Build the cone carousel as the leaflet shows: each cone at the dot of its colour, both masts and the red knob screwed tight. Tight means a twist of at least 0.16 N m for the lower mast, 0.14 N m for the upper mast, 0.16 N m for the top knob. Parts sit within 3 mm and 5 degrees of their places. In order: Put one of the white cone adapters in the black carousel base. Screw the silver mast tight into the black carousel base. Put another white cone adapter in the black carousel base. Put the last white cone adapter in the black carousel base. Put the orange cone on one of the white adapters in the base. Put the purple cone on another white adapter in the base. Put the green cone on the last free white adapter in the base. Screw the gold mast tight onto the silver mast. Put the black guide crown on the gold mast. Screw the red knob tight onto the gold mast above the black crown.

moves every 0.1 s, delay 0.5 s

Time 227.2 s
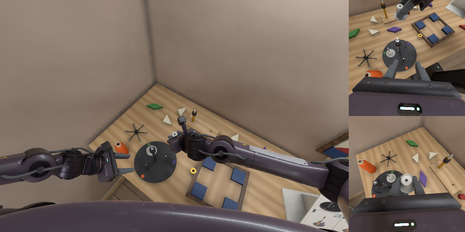C555 R494665335464574557584500554031e596601273 L455659304558577527543500410047e368557251

hold
hold
hold
hold
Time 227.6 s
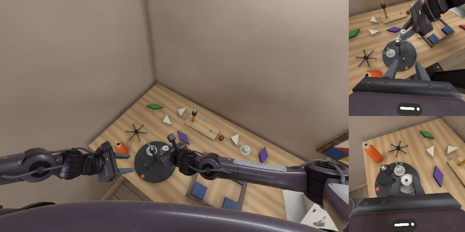C555 R486679327458573553578500563031e590606274 L455659304558577527543500410047e368557251

R502499498
L502499498
hold
hold
hold
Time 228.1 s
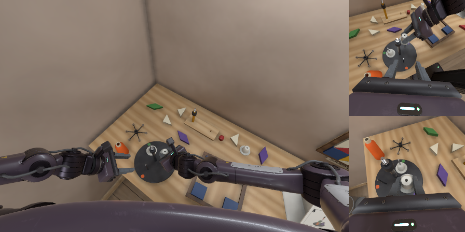C555 R485683325456573552576500565031e589606273 L455659304558577527543500410047e368557251

R502500497
R503501496
R502504497
R501507498
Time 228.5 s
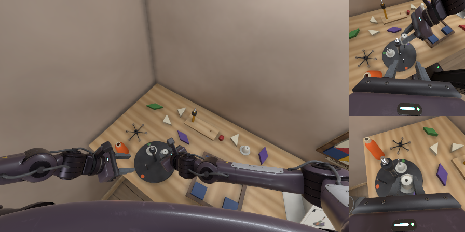C555 R485683325456573552576500565031e589606273 L455659304558577527543500410047e368557251

R501510498
R501511498
R502508498
hold
hold
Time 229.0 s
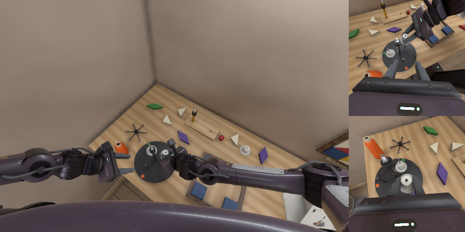C555 R485684324456573552576500565031e589607273 L455659304558577527543500410047e368557251

R501511498
R501523498
R501529498
R501529498
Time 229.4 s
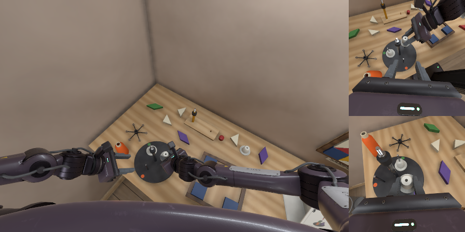C555 R485688324456573552576500565031e588608272 L455659304558577527543500410047e368557251

R501523498
R501514498500500500516
R501507498
hold
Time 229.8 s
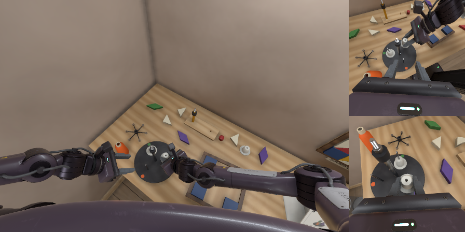C555 R485692324456573552576500565031e586609272 L455659304558577527543500410047e368557251

hold
hold
hold
hold
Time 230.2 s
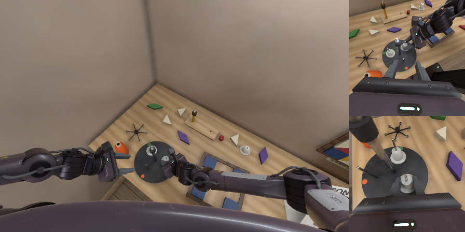C555 R485704324456573552576499565031e581612271 L455659304558577527543500410047e368557251

hold
hold
hold
hold
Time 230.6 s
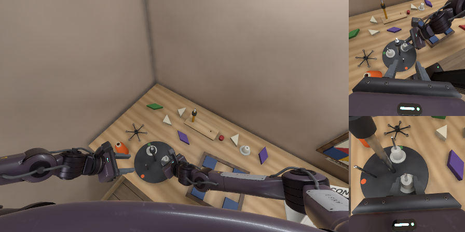C555 R485704324456573552576499565035e580612271 L455659304558577527543500410047e368557251

R504489494
R509478488
R515469482
R519463481500501500511
R527465496500506500500
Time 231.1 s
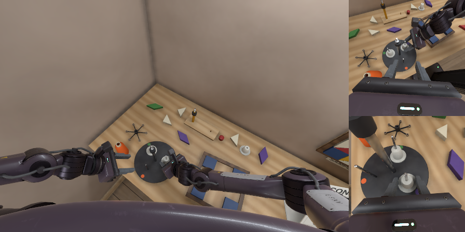C555 R485704324456573552576500565047e580612271 L455659304558577527543500410047e368557251

R536471514500511500500
R543479523499514500500
R547485523499515500500
R550489520500515500500
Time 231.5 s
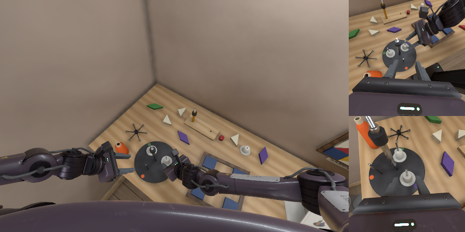C555 R489696319456573552576500565047e588609270 L455659304558577527543500410047e368557251

R551493517500514500500
R552496516499514500500
R552498515499514500500
R552500515500515500500 L501500499
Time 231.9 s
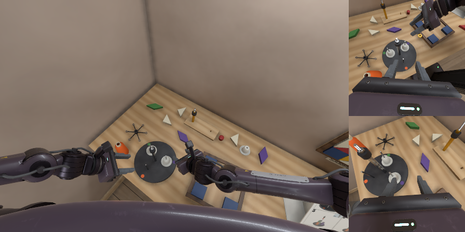C555 R506682324466574558586500550058e600602267 L455659304558577527543500410047e368557251

R552502514500515500500
R552503513500515499500
R552504512499515499500
R552505510499514500500
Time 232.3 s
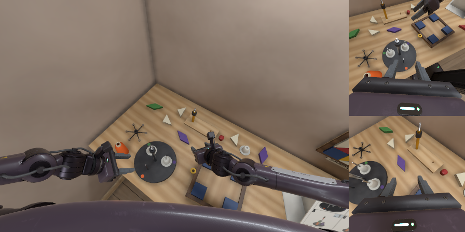C555 R528680333479575563595501531058e609596262 L455659304558577527543500410047e368557251

R552507508500514500500
R551509505500515500500
R550511502499515500500
R548515497499514500500
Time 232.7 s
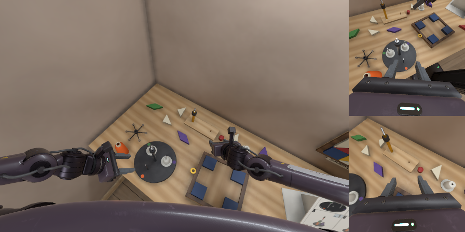C555 R548681339492575566599500511058e614591257 L455659304558577527543500410047e368557251

R543517493500513500500
R532516490500510500500
R520513489500508500500
R509508492
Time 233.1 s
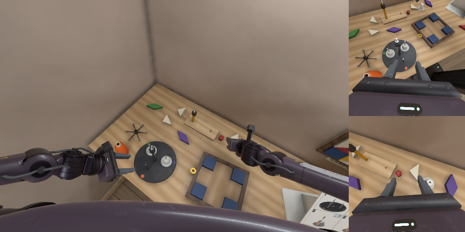C555 R573685343509576565599501486058e617588254 L455659304558577527543500410047e367557251

hold
hold
hold
hold
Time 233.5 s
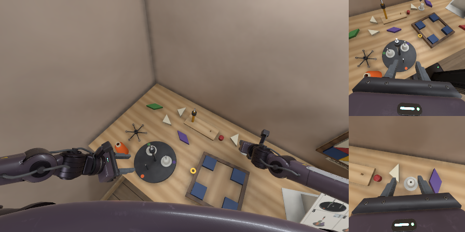C555 R590692341520576561595501469058e618589251 L455659304558577527543500410047e367557251

hold
R499499499
hold
R499500499
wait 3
R502509500
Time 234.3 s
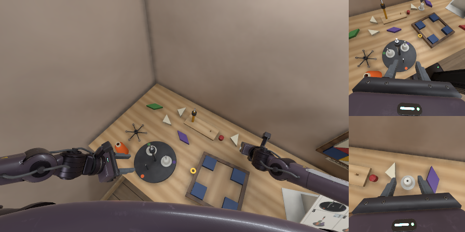C555 R591693339521576561594500467058e617589251 L455659304558577527543500410047e367557251

R503520502500501500500
R503524503
R502521503
R502516502
R501511502
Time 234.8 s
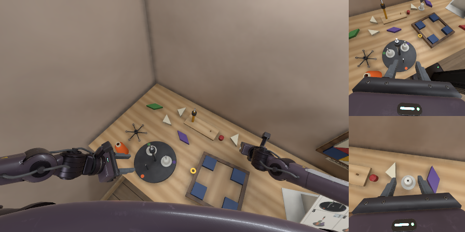C555 R591693339521576561594500467058e617590251 L455659304558577527543500410047e367557251

R500506501
hold
hold
R500499499500500500460
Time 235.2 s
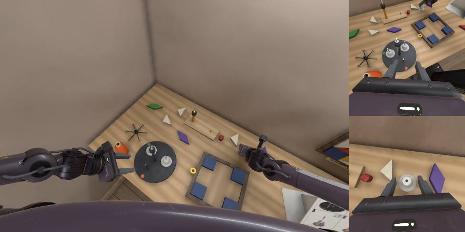C555 R592703341522577561594500466058e613595254 L455659304558577527543500410047e367557251

R501499499500500499460
R500499499500500500460
hold
hold
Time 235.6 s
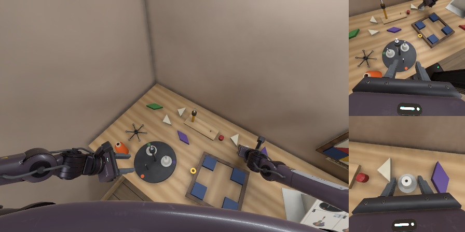C555 R592706342522576561594500466058e611597255 L455659304558577527543500410047e367557251

R501499499500500500460
R501499499500500500466
R500499500
R500498500
R500492499
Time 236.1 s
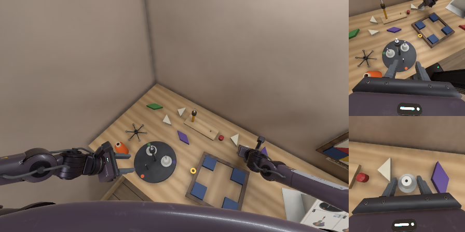C555 R592706342522577561594500466047e611597255 L455659304558577527543500410047e367557251

R500485499
R500479499e510487499
R500478499
R500486499
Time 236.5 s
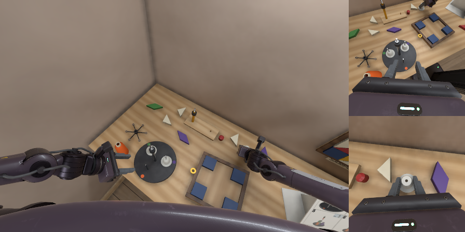C555 R592706342522577560594500466033e611597255 L455659304558577527543500410047e367557251

R500495499
hold
hold
R492492492500496500500 L497497501500496500500
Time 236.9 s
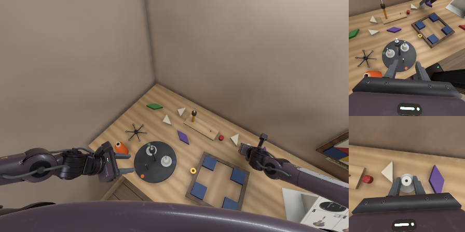C555 R592699342522577561594500466033e614594254 L455659304558577527543500410047e367557251

R481484483500491500500 L494495504500491500500
R472478476501487499500 L490493507500487500500
R464475472501485499500 L487492510500484500500
R459475472500484500500 L486492512500482500500
R456476473500483500500 L486493512500482500500
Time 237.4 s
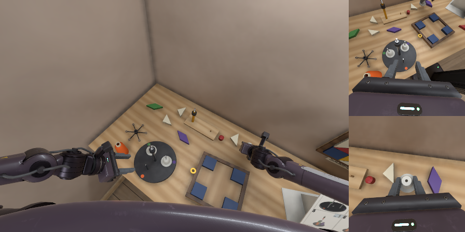C555 R592697342522577560594500466033e615591253 L455659304558577527543500410047e367557251

R454478474500483500500 L486494512501482499500
R453480474500483500500 L485495512501482500500
R451481476500483500500 L484495511500482500500
R449483478500483501500 L484495511500482500500
